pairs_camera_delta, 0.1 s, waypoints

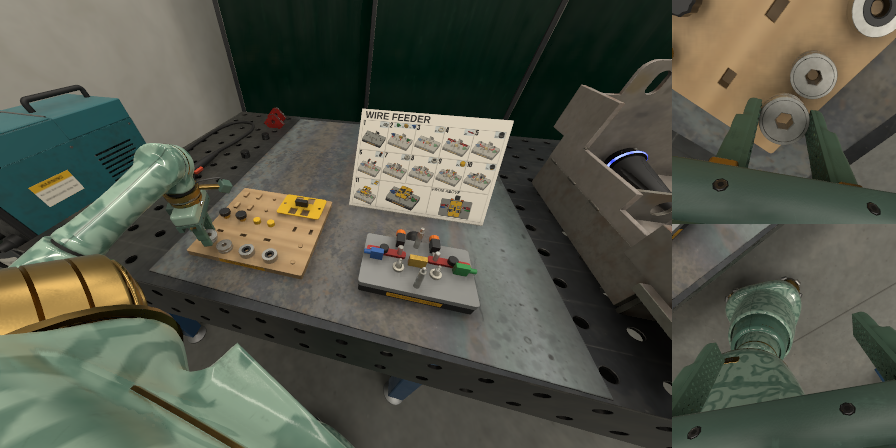R 306 105 123, 0 72 69, 82 40 -41, 110. L -333 29 585, -2 69 73, 22 71 -67, 38. Base. Head 35 44. Camera 493, 0 -72 -70

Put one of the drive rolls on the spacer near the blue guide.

R: position x=+0 y=+1 z=+0 | L: position x=+18 y=-4 z=-8 rotation rx=-0.1 ry=-0.3 rz=-0.3 grip=-9 | base forward=+0 left=+0 turn_left=+0.0 | head pan=-0.2 tilt=+0.0
